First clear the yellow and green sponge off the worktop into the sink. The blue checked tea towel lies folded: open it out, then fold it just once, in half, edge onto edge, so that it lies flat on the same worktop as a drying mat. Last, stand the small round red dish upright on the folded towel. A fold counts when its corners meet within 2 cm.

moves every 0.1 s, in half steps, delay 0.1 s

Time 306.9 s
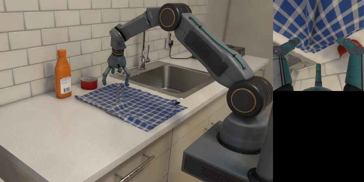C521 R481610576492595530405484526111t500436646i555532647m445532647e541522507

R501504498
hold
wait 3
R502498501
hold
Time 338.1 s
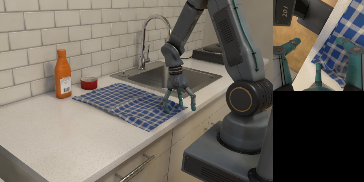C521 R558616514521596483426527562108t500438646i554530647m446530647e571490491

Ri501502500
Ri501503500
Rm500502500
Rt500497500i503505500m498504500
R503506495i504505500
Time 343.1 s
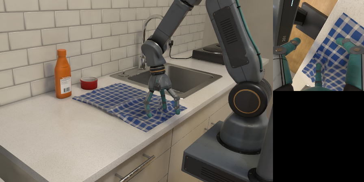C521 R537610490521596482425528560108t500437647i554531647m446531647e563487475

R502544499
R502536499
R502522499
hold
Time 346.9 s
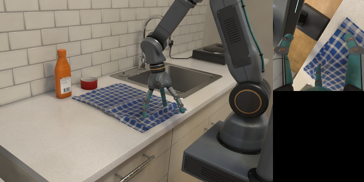C521 R536606486522596483424527560142t500419647i571541646m429541647e566485471

R463480578t500512500i489494500m510494500
R448476612i490494500m510495500
R446478620502502499500t500509499i490494499m509495499
R451484623508506500500t500506500i490494500m509495500
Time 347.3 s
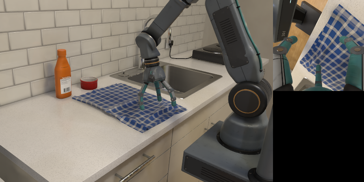C521 R530603499522596483425528560123t500430647i560535647m440535647e564487476

R453492623519512501500t500505500i490494500m509494500
R456498624525516501500t500506500i489494500m510494500
R456502624527520500500t500507500i490494500m510494500
R458504623527520500500t500508500i490494500m510495500
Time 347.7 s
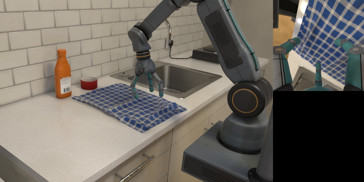C521 R522602520521597491429522567100t500438647i548527647m451528647e559493485

R458506625527520500500t500508500i490494500m510494500
R458506625529518500500t500508500i490494500m510494500
R458506623529518500500t500509500i491495500m510494500
R458506623529518500500t500509500i496498500m505498500
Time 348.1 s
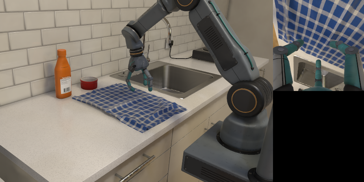C521 R515603542522598503438512577075t500448647i536521647m463521647e553501494

R458506623529520500500t500511500i497498500m504498500
R456506624529520500500t500511500
R456506624529520500500t500503500i494496499m507496499
R456506624530518502500t500504500i499500500m501499500
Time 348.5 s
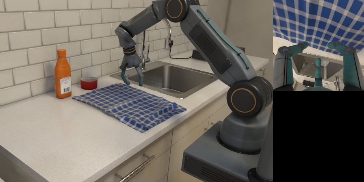C521 R507605566524596517449498586058t500461647i531518647m469518647e545515505

R458506623530518502500t500505499i495497499m506497499
R458506623529518500500t500503500i502501500m498501500
R458510619527518500500t500501500
R469532591521514500500
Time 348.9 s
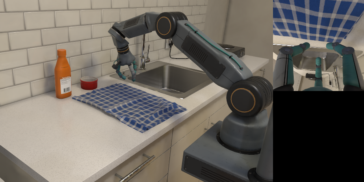C521 R500606588527592529458484590054t500464647i530517646m470518646e538535515

R481552556515508500500
R491548526
hold
R499506502502500501500
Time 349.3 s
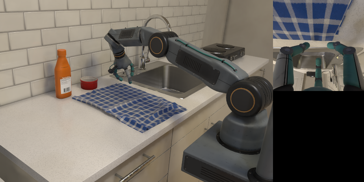C521 R498613595529590533462479590056t500464647i531518646m469518646e535549518

R500500500
hold
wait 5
R503496497
hold
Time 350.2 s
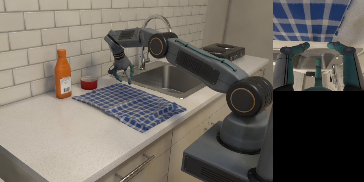C521 R497614595528590534462478590056t500464647i531518646m469518646e535549518

hold
hold
hold
R502508499500502500500
R503518497501506502500
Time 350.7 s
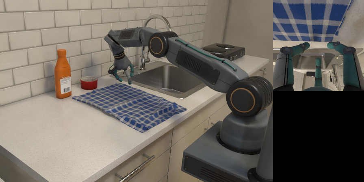C521 R497613595528590534462478590056t500464647i531518646m469518646e535549518

R503524497
R501522498
R502512499
hold
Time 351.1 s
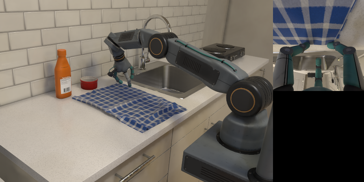C521 R498617595528590533464478591056t500464647i531518646m469518646e535550519

hold
R502508499
R503508497t500505499i494496499m507496498
R503508495t500510498i488493497m513492496
R503508495t500513496i484490494m517490494
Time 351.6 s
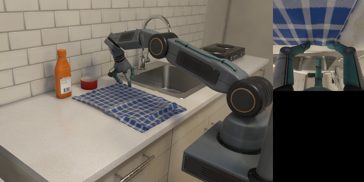C521 R498617594528590533464478591053t500466646i530518646m470518646e535550519

R503506495t500511497i486492495m514492495
Rt500509498i490494497m510494497
R503498495t500506500i493496499m506496499
R505498494t500505500m504497500
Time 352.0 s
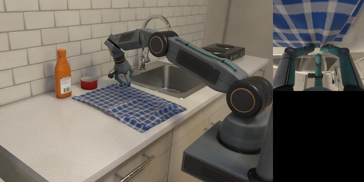C521 R498619594528590533464478591015t500482642i513507641m488507640e535548518

R504498493t500500501i501500502m499501502
R504498493t500497503i506503504m495503504
R504498493m494504504
R505500494t500498502i503502502m497502502
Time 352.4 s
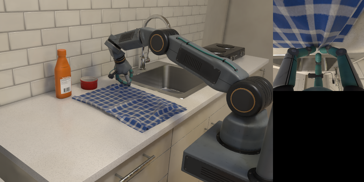C521 R498619593528590533464478591013t500483643i512507642m488507642e535546517

R505502494t500500501i498499500m502499500
R505502494t500502500i496497499m505497498
R505502494t500503499i494496497m507496497
R505500494t500504499i493495497m508496497
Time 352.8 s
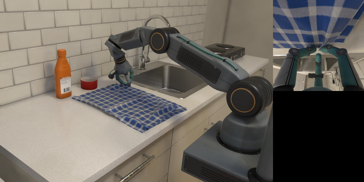C521 R499619592528590533464478591012t500486643i512507643m488507643e535544517

R503500495t500505499i493496497m507496497
Rt500500501i499499501m500500501
Rt500497502i504502502m495503503
Ri504501503m495503504
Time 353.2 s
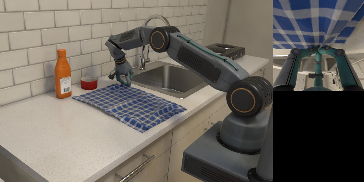C521 R499619591528590533464478591003t500489643i508506642m494504641e536543516

Rt500497502i503501502
hold
Rt500499501i500499500m501499499
R499500498t500502500i495497498m506497497
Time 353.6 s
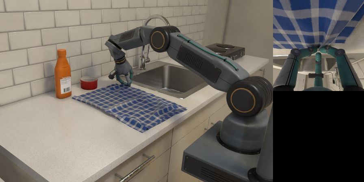C521 R499619591528590533464478591009t500488644i510507644m489507645e536543516

R497500497t500506498i491494495m510494494
R496498495t500508497i489493494m511494494
hold
Rt500503499i496496498m503498499
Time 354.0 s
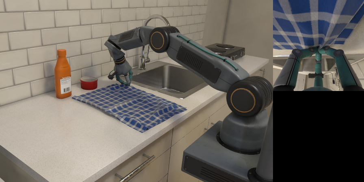C521 R498619590528590533464478591000t500491643i507505643m495503642e535543516

Rt500500501i500498500m499500501
R499498498i499498500m500500501
Rt500501500
Rt500502500i498497499
Rt500503499i497497498m503499499
R499492496
R496478493t500504498i495495497m505497498
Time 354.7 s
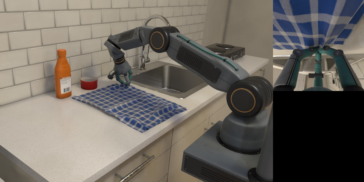C521 R498619590528590533464478591001t500491645i507506644m494504644e535543516

R493464490t500502499i497497498m502499499
R490454488
R492460488t500503499
R495472491
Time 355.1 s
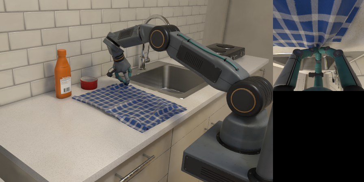C521 R497614589528590533464478591001t500491645i507506644m494503644e535541515

hold
hold
hold
R498500501508496512500
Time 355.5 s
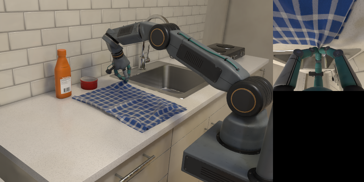C521 R496611588528590533464478591001t500491645i507506644m494503644e535540514

R492500500518494524500
R489500497523490535500
R484506494524490537500t500504498i495495497m504498498
R479518494517492530500t500505497i494494496m505497497
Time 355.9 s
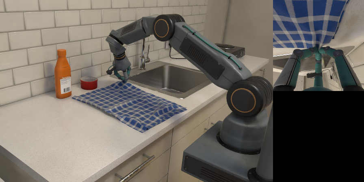C521 R493612588513589544465462586001t500491645i507506644m494503644e539527510

R476526497509496516500t500506497i492494495m507496496
R477526501496502495500i494495496m505497497
R483520505485506477500t500503499i497497498m502499499
R489514505480508468500
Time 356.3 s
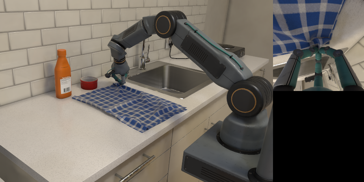C521 R490616588509588546466459585000t500491645i507506644m494503644e538527510

R493512504480508466500i496496498m503498499
R496508499484506474500t500505498i494495497m505497498
R499506496t500506497i492494495m507496496
Rt500508496i491493494m508495495
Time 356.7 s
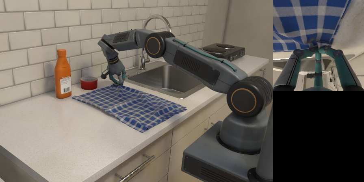C521 R489618589527590535464476590000t500491645i507506645m494503644e530552515

R503498497499502498500t500507497i492494495m507496496
Rt500504499i496496498m503499499
hold
Rt500504498
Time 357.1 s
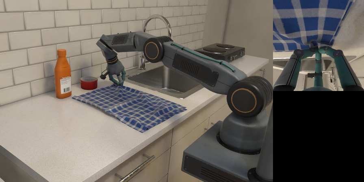C521 R489618588528590534464477590001t500491646i507506645m494503644e530553515

R504496501499500502500i495495497m504498498
R511488509498498507500
R520480519496498516500
R529480527492496523500
R532486530490496530500
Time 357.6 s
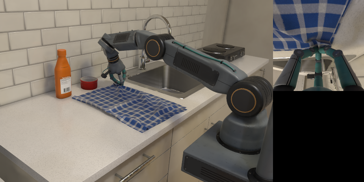C521 R490617590523591533465476590001t500491646i507506645m494503644e534546516

R532502530487496533500t500506497i493495496m506497497
R526512525487496533500t500507497i492494495m507496496
R513512509491498526500t500509496i490493494m509495495
R498506492t500507496i492494495m507496496
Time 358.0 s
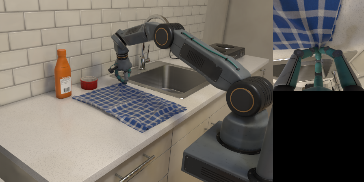C521 R495618595505596527467476591000t500491646i507506645m494503644e542538520

R487500479t500506497i493494496m506497497
R484500475t500505498i495495497m504498498
R484500474
R484498474
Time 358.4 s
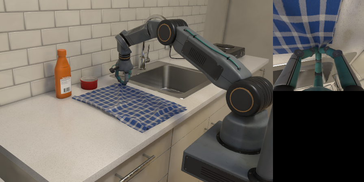C521 R493618592501597526468476591000t500491646i507506646m494503645e542536519

R484498474
R486498475
R490500482
hold
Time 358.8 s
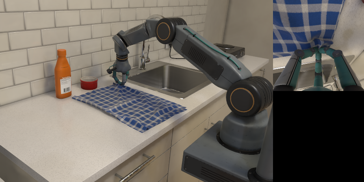C521 R490618588501596526468476592000t500491646i507506646m494503645e541534517

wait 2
Rt500506497i493494496m506496497
Rt500507496i492493495m507496496
Rt500505497i494494496m505497497
Rt500499498i500498498m499501499
Rt500491500i508503500m491505501
Rt500489501i510504501m489507502
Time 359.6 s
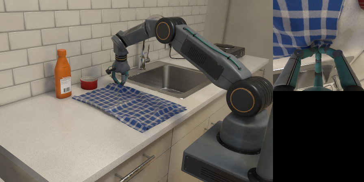C521 R489618587501597526468476592001t500490645i507505645m494503644e540534516

Rt500489502i510505502m490506502
R502498499t500490502i505503501
Rt500492502
Rt500492502
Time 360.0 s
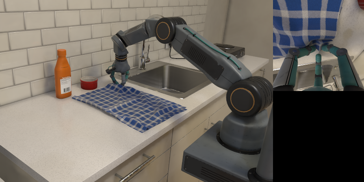C521 R489618587501597526468476591022t500481645i517510646m483510646e540534516

hold
Rt500498501i497498499m503498499
Rt500504499i493496497m507496497
Rt500508497i488493494m512493494
R502492501t500505498i492495496m508495496
R503472503t500497501i503501500m498501500
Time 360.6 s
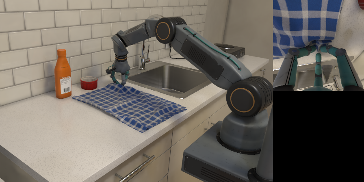C521 R489618587501597526468476592007t500486643i509505643m491505642e540534516

R503454503t500488503i514508504m486508504
R503446503t500487503i516509504m484509504
R503452503t500491502i512507503m488507503
hold
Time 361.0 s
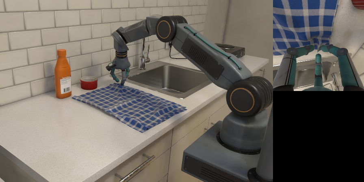C521 R489613588501597526468476592028t500476646i518510645m482510645e541532516

hold
R502496499
hold
hold
R483486463t500488500i510506500m490506500
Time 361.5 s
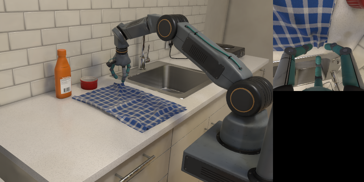C521 R490609588501597526468476592039t500472647i524514646m476514646e542531515

R464476427t500486500i511507500m488507500
R443472400498506509500t500489500
R433478395497514518500i505503500m495503500
R427484401496520528500
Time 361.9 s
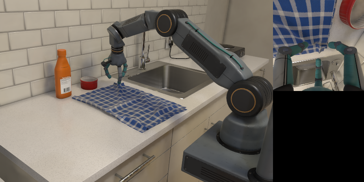C521 R481606575498597526472475593065t500459647i535520646m465520646e539524507

R421490403497524532500
R419492405496526535500
R419494405496528535500
R419492405496526535500
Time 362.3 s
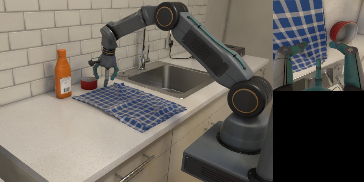C521 R469605560485596526488473595066t500459647i536521647m464520646e537519501

R419494403496526535500
R419494403496526537500
R422498408496526535500
R441520430495520526500
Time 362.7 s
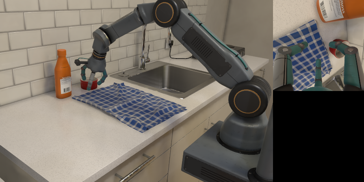C521 R452604542469591528512474596066t500459647i536521647m464520646e534514489

R463538455497512518500
R485538479
R495522491
hold
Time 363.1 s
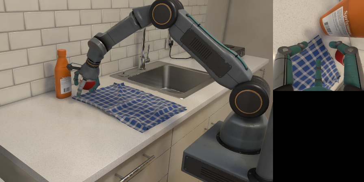C521 R447609537464589529519477595066t500459647i536521647m464520646e531516487

hold
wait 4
R503498503
hold
hold
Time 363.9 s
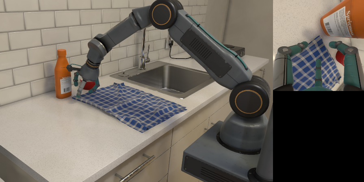C521 R447610537463589529519477595066t500459647i536521647m464520646e531516487

hold
hold
R502516499501500502500
R500532500501502502500
R500542500
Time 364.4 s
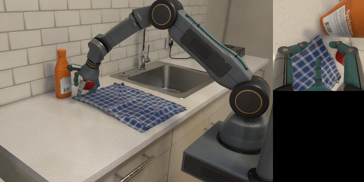C521 R447610537463588529519477595066t500459647i536521647m464520646e531516487

R500534500
R502520499
hold
hold
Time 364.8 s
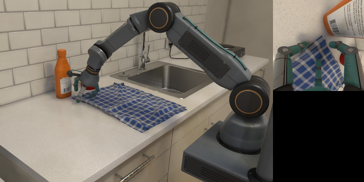C521 R446616537463588529520477595066t500459647i536521647m465521646e529519488

R504504501t500501500i498499500m501498500
R505506503t500503499i496497499m504497499
R507506504t500508498i490494498m509494498
R508504506t500509499i489494498m510493498
R510502505498500501500t500512498i486492496m513491497
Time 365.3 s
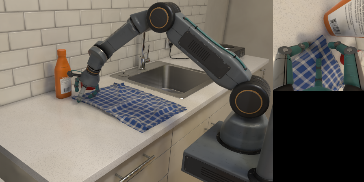C521 R447617537463588529520477595053t500465645i529517645m471518645e529519488

R510500505497500503500t500512498i487492496m513492496
R509498503495500506500t500511497i488493496m512493496
R507496504495500506500t500494503i506504504m494504504
R507496504493500506500t500492504i510506505
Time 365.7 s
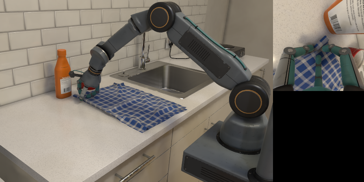C521 R448617538461588527520479596021t500478643i515509641m485509641e531518489

R510498505493500504500t500494503i507504504m493504504
R510498505492500507500t500503500i497498500m503498500
R509500503492498507500t500508497i489494496m508495497
R509500503492498507500t500512495i485491493m513492494
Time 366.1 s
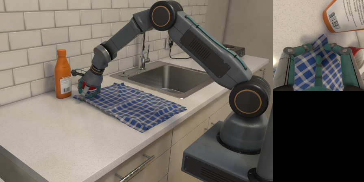C521 R449617538459588524521483596037t500471646i523513646m479513645e532518491

R509498503490500507500t500512496i486492494m513492494
R510496505490500507500
R508496506488500510500t500505499
R510498505486500510500t500504499i496498499m504498499
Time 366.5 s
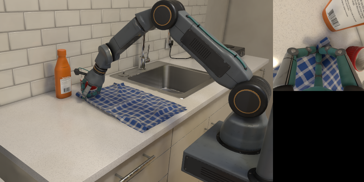C521 R450617539455587519521490597004t500485642i507504640m493504639e534517493

R510498505486500510500m504498500
R510498505485500513500t500503500i496498499
R507498504485500513500t500503500i495498499m505498499
R506498505488500510500t500503500m505497498
